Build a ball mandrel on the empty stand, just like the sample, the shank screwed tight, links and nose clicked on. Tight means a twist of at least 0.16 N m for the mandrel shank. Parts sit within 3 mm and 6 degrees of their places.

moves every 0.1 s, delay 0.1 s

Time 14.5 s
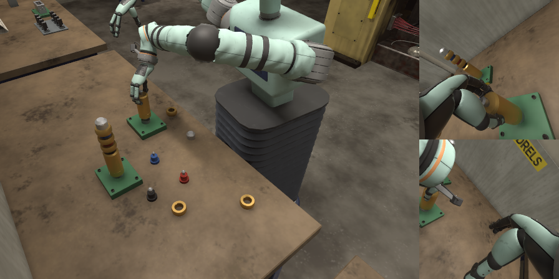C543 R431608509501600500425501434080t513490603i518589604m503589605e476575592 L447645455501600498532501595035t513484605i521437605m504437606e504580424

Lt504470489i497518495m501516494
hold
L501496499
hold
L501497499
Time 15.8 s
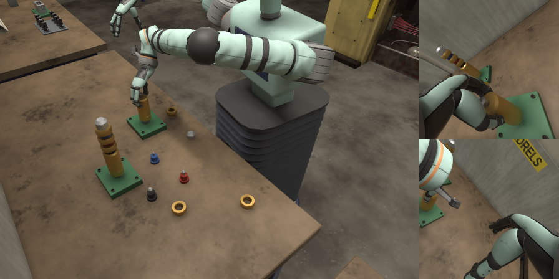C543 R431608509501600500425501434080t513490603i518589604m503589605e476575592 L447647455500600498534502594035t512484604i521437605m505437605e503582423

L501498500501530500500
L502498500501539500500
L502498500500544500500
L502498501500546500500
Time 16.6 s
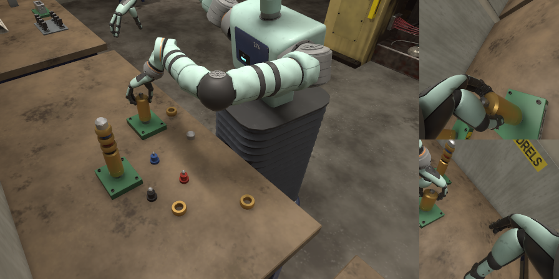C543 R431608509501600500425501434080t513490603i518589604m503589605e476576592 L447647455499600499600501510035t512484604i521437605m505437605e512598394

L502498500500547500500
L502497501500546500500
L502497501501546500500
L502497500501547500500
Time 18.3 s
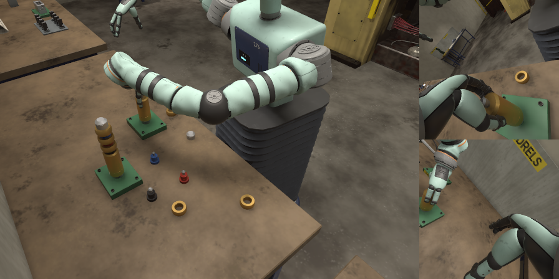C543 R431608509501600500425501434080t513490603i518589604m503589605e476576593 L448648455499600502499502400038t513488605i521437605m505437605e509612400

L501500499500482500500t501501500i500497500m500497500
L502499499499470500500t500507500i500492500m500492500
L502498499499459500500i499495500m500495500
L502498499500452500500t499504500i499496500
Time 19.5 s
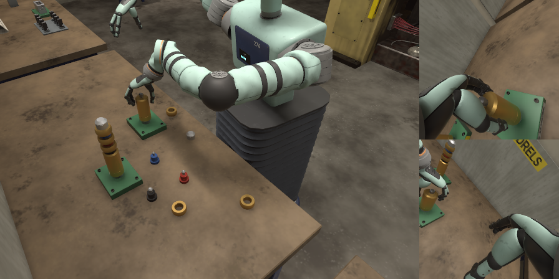C543 R431608509501600501425501434080t513490603i518589604m503589605e476575592 L447648455500600500598500522051t513492605i520429605m505429605e511595397

L501498499498449500500
L502497499498452500500
L502497499498458500500
L502497500499471499500
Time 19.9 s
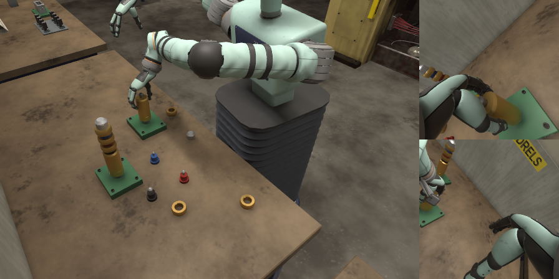C543 R431608509501600501425501434080t513490603i518589604m503589605e476575592 L447649455499600499556501583051t513492605i520429605m505429605e505585416

L502497500499487500500
L502498500500497500500
L502498499
hold
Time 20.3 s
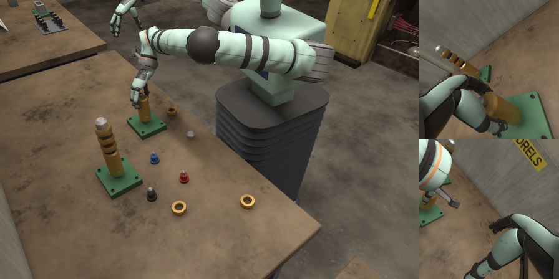C543 R431608509501600500425501434080t513490603i518589604m503589605e476575592 L447648455500600499532501595051t513492605i520429605m505429605e504582424

Lt500495500i500505500m500506500
Lt500489500i500511500m500511500
L501498500500501500500t500496500i500505500m500506500
L501498500500502500500t501492499i500504499m500503499
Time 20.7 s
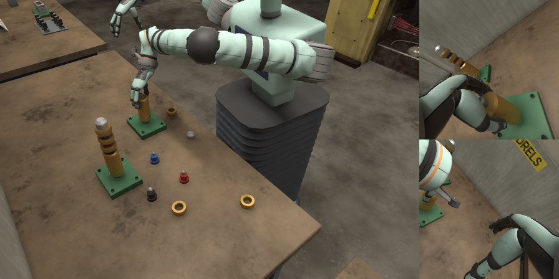C543 R431608509501600500425501434080t513490603i518589604m503589605e476575592 L447648455500600499532501595046t513490605i520431606m505432605e503582424

L502499500500508500500t501482496i499507498m500507497
L502498500500517500500t503471491i499513497m500513495
L501498499500529500500t502471491i499514497m500514495
L501498499500542500500t502470490i498516496m500516495
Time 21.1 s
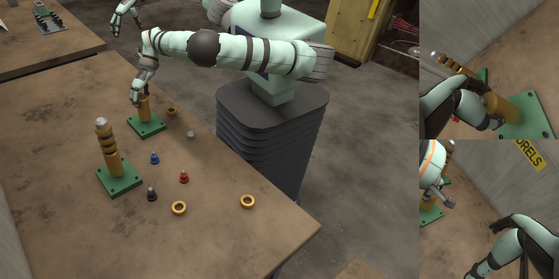C543 R431608509501600500425501434080t513490603i518589604m503589605e476575592 L447648455500600499545501589036t513484604i520436605m505436605e504583420

L501498499500549500500i498516497
L501498499501550500500
L501498499501550500500
L501498499501551501500t502472491i498514497m500515496
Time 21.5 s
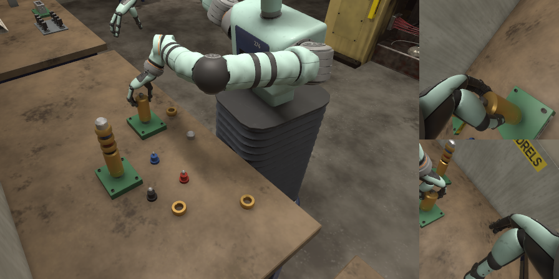C543 R431608509501600500425501434080t513490603i518589604m503589605e476575592 L447648455500600499591501541035t513484604i520437605m505436605e509592401

L502498499501551501500t501473492m500513496
L502499499500551500500t501475493i499512498m500512497
L501499500500551500500t501477494
L501498499501551500500i499511498m500512497
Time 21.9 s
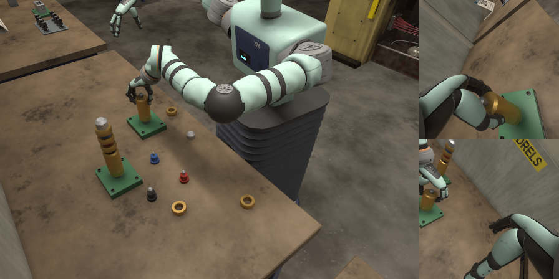C543 R431608509501600500425501434080t513490603i518589604m503589605e476575593 L448648455499600499594500465035t513484604i520437605m505437605e516603389

L501498499501551500500t500478494m500511497
L501499500501551500500t500479495
L501498500501548500500
L501498500501542499500
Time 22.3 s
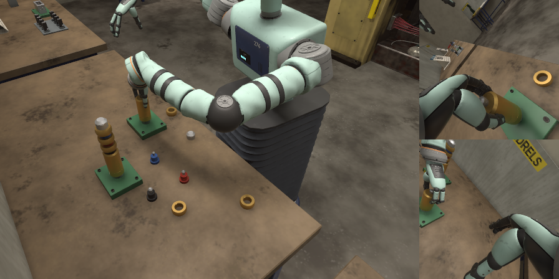C543 R431608509501600500425501434080t513490603i518589604m503589605e476575593 L448648455498600500542501409035t514484604i520436605m505436605e515610391

L501498500501530499500
L501498500500514500500t499478494
Lt499477493i498512497m501512496
L502498500t499476493i498513497
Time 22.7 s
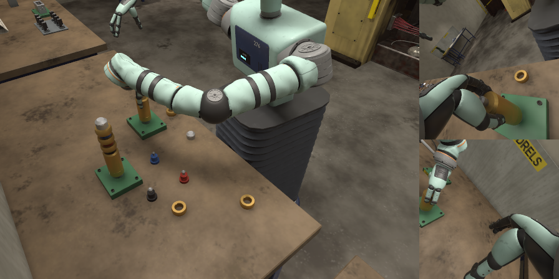C543 R431608509501600500425501434080t513490603i518589604m503589605e476575592 L448648455499600502499502400035t514484605i520436605m505437605e510611400

Lt500475493m500513496
Lt501474492
Lt500486497i499507499m500507498
Lt501500500i500500501m501500500
L501498500500499500500t500501500i500499500m500499500
L502498500500498500500t500501500i500498500m500498500
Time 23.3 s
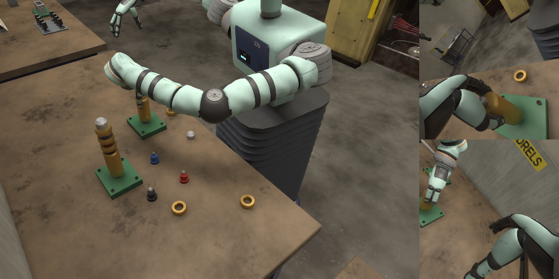C543 R431608509501600500425501434080t513490603i518589604m503589605e476575592 L448648455499600501499501400037t513485604i520436605m505436605e510611400

L502499500500492500500t500501500i500498500m500498500
L502499500500483500500t500502500i500497500m500497500
L502498499500471500500t500506500i500494500m500495500
L502498499500458500500t500506500i500496500
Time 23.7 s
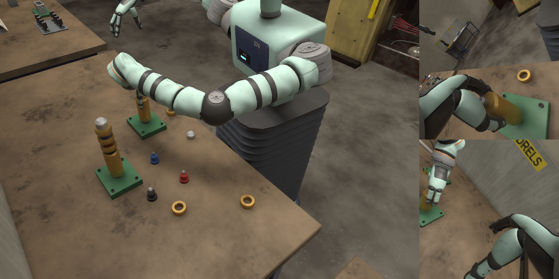C543 R431608509501600500425501434080t513490603i518589604m503589605e476575592 L448648455500600501509501400041t513488605i521434606m505434605e511611397

L502498499500451501500t500504500
L502498500500450501500t500501500e508483485
L502498501501450500500e502482495
L501498501501450500500t500499500
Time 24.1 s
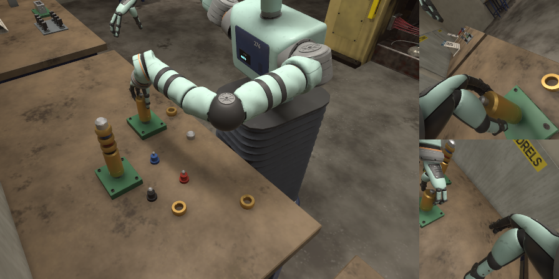C543 R431608509501600500425501434080t513490603i518589604m503589605e476575593 L448648455499600499574500432051t512493605i521430606m505430605e517606388

L501498500500449501500
L501498500500449501500
L501498500500449500500
L501498500499449500500
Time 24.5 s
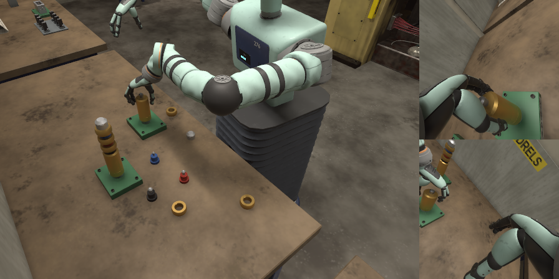C543 R431608509501600500425501434080t513490603i518589604m503589605e476575593 L448648455499600500600501503050t513492605i521430606m505430605e513596393

L501498500499449500500
L502498500499449500500
L502498499498452499500
L502497499499458499500
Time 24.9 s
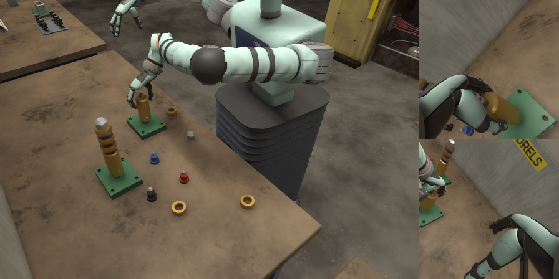C543 R431608509501600501425501434080t513490603i518589604m503589605e476575592 L447648455499600500570501572050t513492605i521430606m505430605e506586411

L502497500499470500500
L502498500499486500500
hold
hold
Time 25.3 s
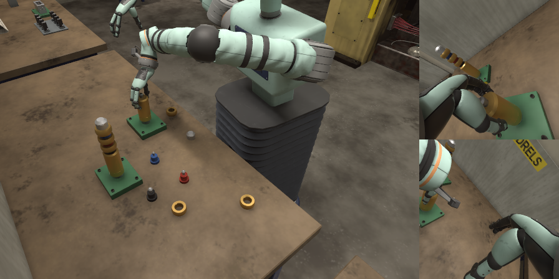C543 R431608509501600500425501434080t513490603i518589604m503589605e476575592 L447648455500600498531501595050t513492605i521430606m505430605e504581424

hold
L501498500500501500500t500495500i499505500m500506500
Lt500489500i499511500m500511500
L502499500500502500500t500496500i499502500m500502500
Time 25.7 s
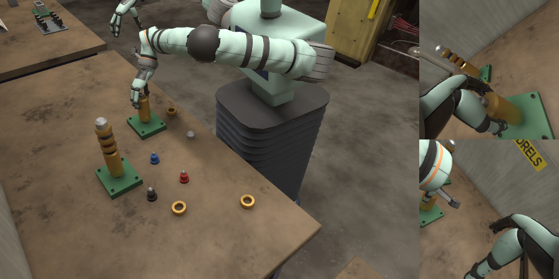C543 R431608509501600501425501434080t513490603i518589604m503589605e476575592 L447648455500600498531501595050t513492605i521430606m505430605e504581424

L502499500500504500500t501485498i500506499m500506499
L502498500500512500500t502476494i499511498m500510497
L502498499500523500500t502470490i499516496m500515495
L501499499501536500500t502472491
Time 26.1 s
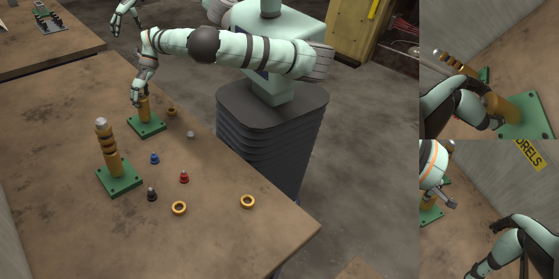C543 R431608509501600500425501434080t513490603i518589604m503589605e476575592 L447648455500600498541502591037t513485604i520435606m505436605e504581422

L501499499501546500500t502470490i498517496m500517495
L501498499500550500500
L501498499500551500500m500516495
L502499500501551500500t502471491i498515497m500514496
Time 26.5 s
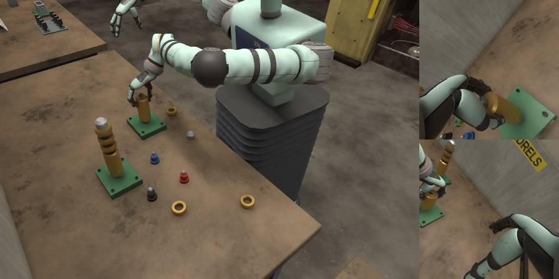C543 R431608509501600500425501434080t513490603i518589604m503589605e476575592 L447648455500600499582501557035t513484604i520437605m505437605e508589404

L502499500501551500500t502473492i499513497m500513496
L502499500501551500500t501475493m500512496
L502499500501550500500t501476494i499512498
L501499500501550500500t501477494m500512497
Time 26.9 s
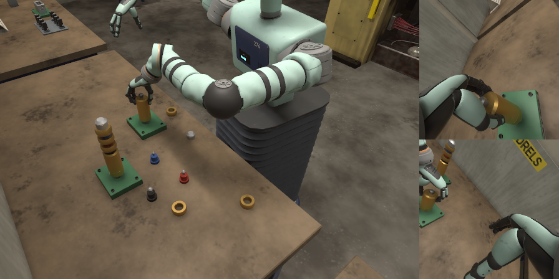C543 R431608509501600500425501434080t513490603i518589604m503589605e476575593 L448648455499600499596500473035t513484604i521437605m505437605e515600389

L501499500501551500500t501478494i498511498m500511497
L501499500501551500500
L501498500501550500500t501479495
L501498500501545500500t501477494
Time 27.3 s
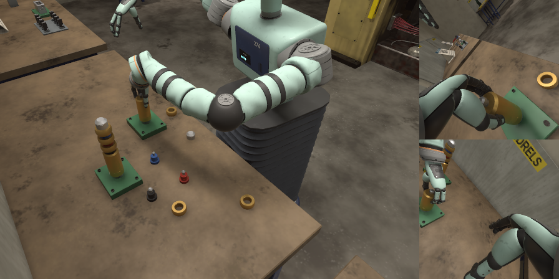C543 R431608509501600500425501434080t513490603i518589604m503589605e476575593 L448648455499600500550501414035t513485604i520437605m505437605e515609390

L501498500501537499500
L502498501500521499500
L502498501500507500500t501476493i498513497m500512496
hold
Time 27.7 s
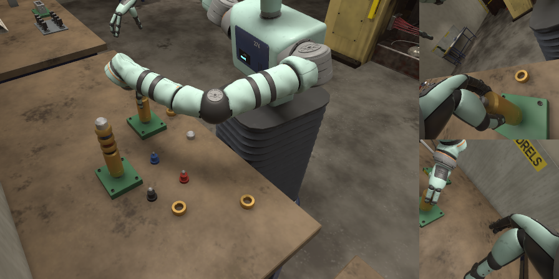C543 R431608509501600500425501434080t513490603i518589604m503589605e476575592 L448648455499600502500502400035t514485604i520437605m505437605e510611400

hold
Lt500475493
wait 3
L502498501
hold
hold
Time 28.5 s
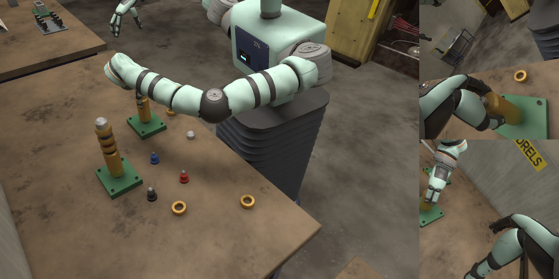C543 R431608509501600501425501434080t513490603i518589604m503589605e476575593 L448648455499600502499502400035t513485604i520437605m505437605e510611400

Lt500487498i499506499m500506499
L502498500t501500500i500501500m500501500
L501498500500499500500t500501500i500499500m500499500
L501498500500496500500t500501500i500498500m500498500
L502498499500487500500t500501500i500497500m500497500
L502499499500477500500t500501500i500497500m500497500
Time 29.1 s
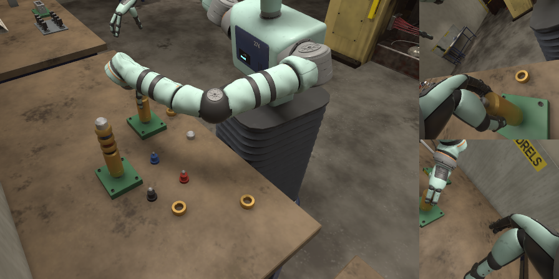C543 R431608509501600500425501434080t513490603i518589604m503589605e476575593 L448648455499600501505501400040t513488605i520435605m505436605e510611400

L502499499500464500500t500506500i500494500m500494500
L502498499500454500500i500496500
L502498500500450501500t500504500i500497500
L502498500500450501500t500501500
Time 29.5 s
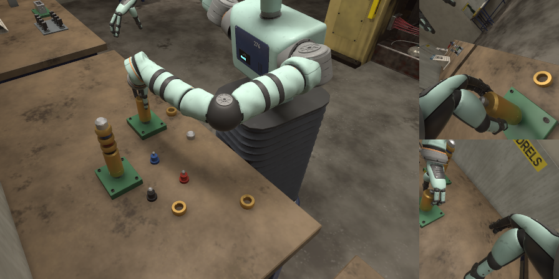C543 R431608509501600500425501434080t513490603i518589604m503589605e476575593 L448648455500600500559500420050t513493605i520430605m505430605e515608390

L502498501500450501500t500499500e499478500
L501498501501449500500
L501498500501449500500
L501498500500449500500
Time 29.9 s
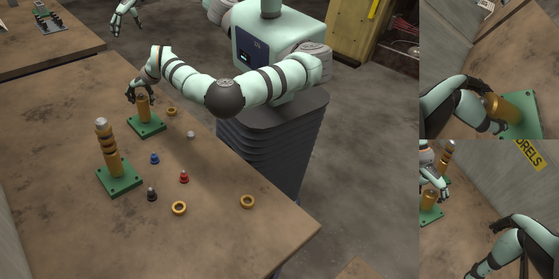C543 R431608509501600500425501434080t513490603i518589604m503589605e476575593 L448648456500600500599501483051t513493605i520430605m505429605e515598389

L501498500499449500500
L501498500498449500500
L502498499498449500500
L502497500499450500500
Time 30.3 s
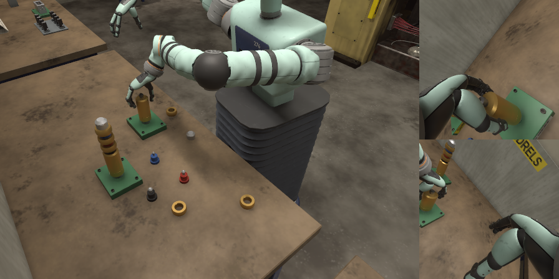C543 R431608509501600501425501434080t513490603i518589604m503589605e476575592 L447649455500600500582500557051t513492605i520430605m505429605e508588404

L502497500499455500500
L502497500499463500500
L502497500499478500500
hold
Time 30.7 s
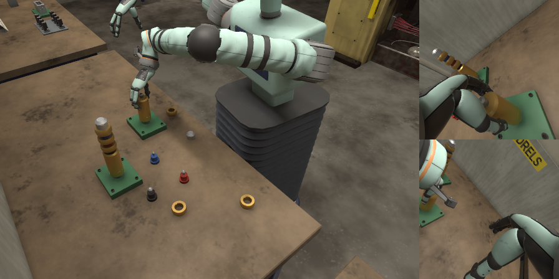C543 R431608509501600500425501434080t513490603i518589604m503589605e476575592 L447648455500600499534501594051t513492605i520430605m505429605e504580423

hold
hold
hold
hold
L501499500
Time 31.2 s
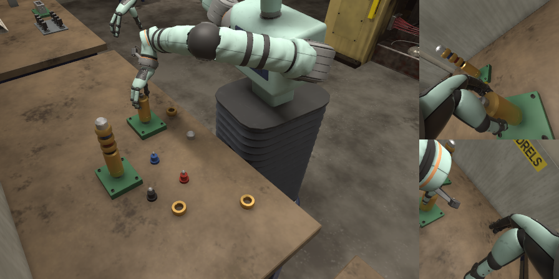C543 R431608509501600501425501434080t513490603i518589604m503589605e476575592 L447648455500600498532502595051t513492605i520430605m505429605e504580425

hold
L502500499
L502499499
hold
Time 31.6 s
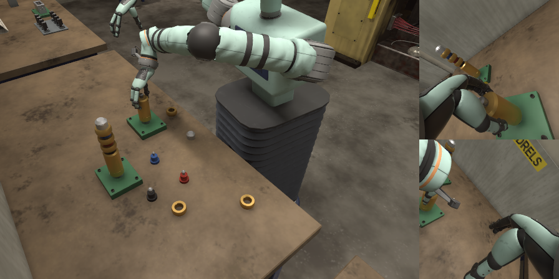C543 R431608509501600500425501434080t513490603i518589604m503589605e476575592 L447648455500600498532502595051t513492605i520430605m505429605e504580425

hold
Lt500495500i500506500m500505500
Lt500490500i500511500m500511500
L502499500500501500500t500489500
L502498500500504500500t500493499i500503499m500503499
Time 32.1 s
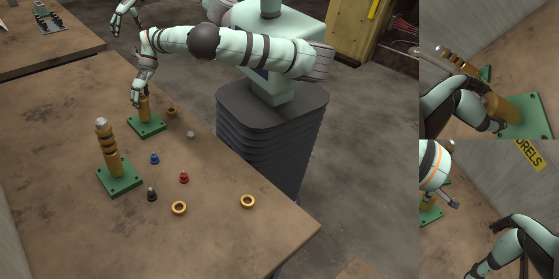C543 R431608509501600500425501434080t513490603i518589604m503589605e476575592 L447648455500600498532502595043t513489605i520434605m505433605e504580425

L502498500500513500500t501485497i499507499m500505498
L502499500500523500500t502474492i498513497m500511496
L501499499501536500500t502472491i498515497m500513496
L501499499501546500500t502470490i498518496m500516495
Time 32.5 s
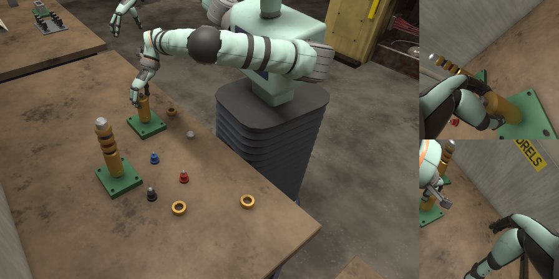C543 R431608509501600500425501434080t513490603i518589604m503589605e476575592 L447648455500600498550502587036t514484604i520436605m505436605e504581420

L501498499500549500500
L501498500500550500500
L501498500501551500500t502471491
L501498500501551500500t501473492i498516497m500514496
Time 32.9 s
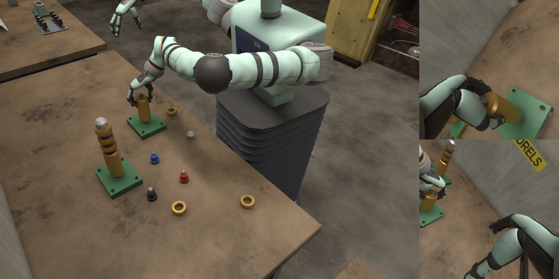C543 R431608509501600500425501434080t513490603i518589604m503589605e476575592 L447648455499600498595501531035t513484604i520437605m505437605e510590400

L502498500501551500500t501474493i498514497m500513497
L502498500501551500500t501476493i499513497m500511497
L501499500501550500500t501478494i499513497m501511497
L501499500501550500500t501479495i499512498
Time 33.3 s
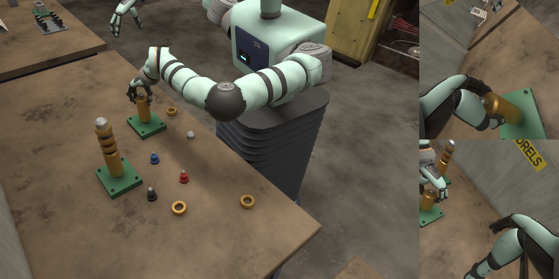C543 R431608509501600500425501434080t513490603i518589604m503589605e476575593 L448648455499600499589501455035t513485605i520437605m504437605e516601388

L501498500500551500500t501480495i498511498m501510497
L501498500500550500500
L501498500501545500500
L502498500501537500500
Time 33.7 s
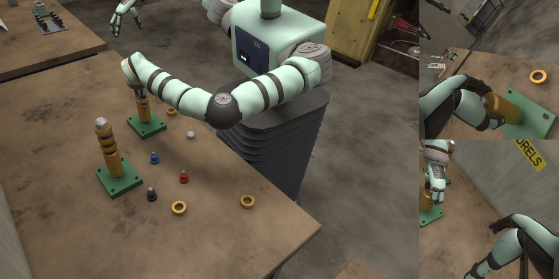C543 R431608509501600500425501434080t513490603i518589604m503589605e476575593 L448648455499600500534501406036t513485604i520437605m505437605e514609393

L502498500500522500500t500477494i499512497m500511497
hold
L502498500499501500500t501476493i499513497
hold
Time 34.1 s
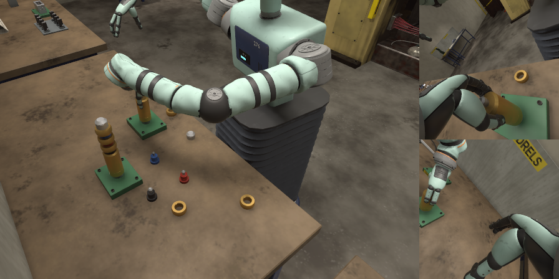C543 R431608509501600500425501434080t513490603i518589604m503589605e476575592 L448649455499600502499502400035t513485604i521437605m505437605e510610400

Lt501481496i498510498m500509498
Lt500494499i499503499m500503499
L502498500500499500500t500501500i500499500m500499500
L502498500500498500500t500501500i500499500
L502498499500496500500t500501500i500498500m500498500
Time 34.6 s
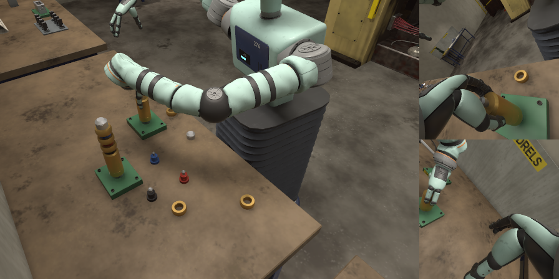C543 R431608509501600500425501434080t513490603i518589604m503589605e476575593 L448648455499600502500502400039t513487604i521436605m505436605e510610400

L501498499500488500500t500501500i500497500m500497500
L501498499500477500500t500505500i500494500m500494500
L502499500500464500500t500506500i500494500m500494500
L502499500500454500500i499496500m500496500
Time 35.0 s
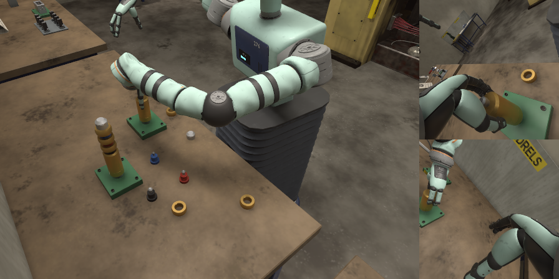C543 R431608509501600500425501434080t513490603i518589604m503589605e476575593 L448648455499600501526501404046t513490605i521432605m505432605e512610396

L502498499500451500500t500501500
L502498500500450501500
L502498501500449501500e499476501
L502498501501449500500
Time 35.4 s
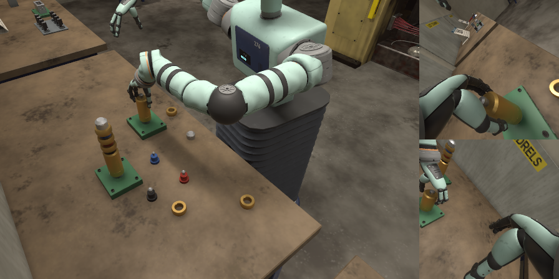C543 R431608509501600500425501434080t513490603i518589604m503589605e476575593 L448649455499600499585500448051t513493605i520429605m505429605e516601388

L501498500500449500500
L501498500500449501500
L501498500499449501500
L501498500499449500500
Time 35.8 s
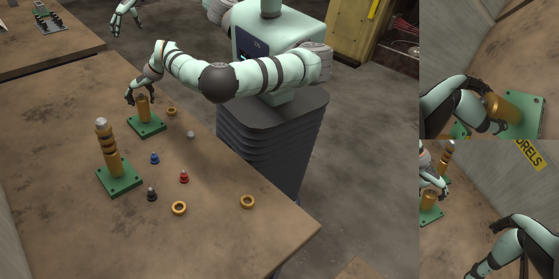C543 R431608509501600501425501434080t513490603i518589604m503589605e476575593 L447649455499600500597501522051t513492605i520429605m505429605e512591395

L502498500499449500500
L502498500499450500500
L502498500499455499500
L502497500499463499500
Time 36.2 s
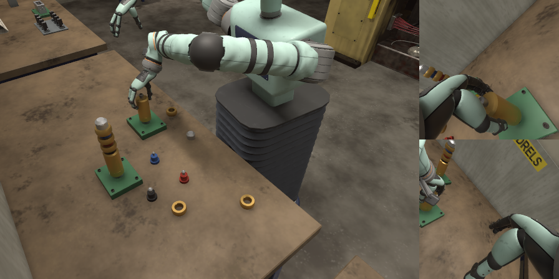C543 R431608509501600501425501434080t513490603i518589604m503589605e476575592 L447649455499600500556501583051t513492605i520429605m505429605e505582415

L502497500499479500500
L502498500499493500500
hold
hold
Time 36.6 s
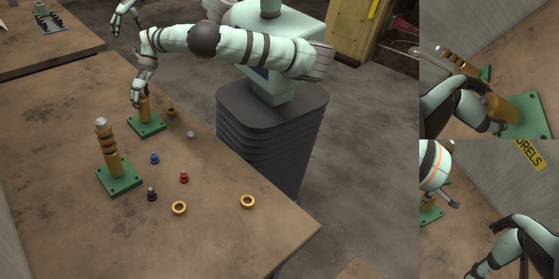C543 R431608509501600500425501434080t513490603i518589604m503589605e476575592 L447648455500600498531502595051t513492605i520429605m505429605e504579426

Lt500497500i500503500m500503500
L501498500500501500500t500491500i500509500m500508500
L501498500500502500500t500499500i500503500m500503500
L502499499500504500500t500491499i500504500m500504499
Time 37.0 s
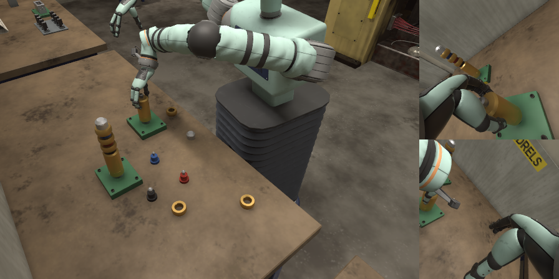C543 R431608509501600500425501434080t513490603i518589604m503589605e476575592 L447648455500600498532502595045t513490605i520432605m505432605e504579426

L502499499500512500500t501481496i499508499m500508498
L502499499500523500500t503470491i499515497m500514496
L502499499501536500500t502471491i499515497
L501498499501546500500t502470491i499517497m500515496
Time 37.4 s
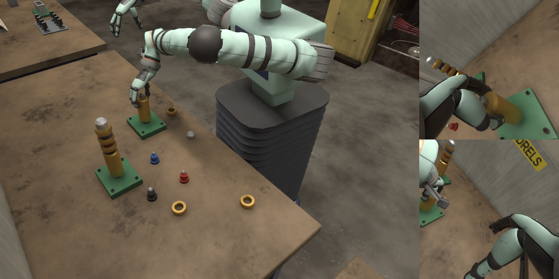C543 R431608509501600500425501434080t513490603i518589604m503589605e476575592 L447649455500600498556502583036t513484604i520436605m505436605e505580420

L501498499500550500500m500516496
L501498499500551500500
L501499500501551500500t502471491i498515497m500514496
L502499500501551500500t502473492i498513497m500513496
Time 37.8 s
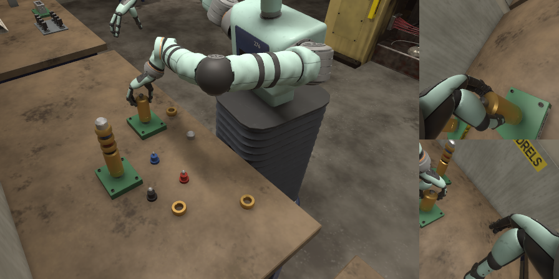C543 R431608509501600500425501434080t513490603i518589604m503589605e476575592 L447648455499600499598501522035t513484604i521437606m505437605e510589400

L502499500501551500500t502475493i498512497m500511496
L501499500501551500500t502477494i498511498m500511497
L501499499501551500500t502478494i498510498m500510497
L501498499501551500500
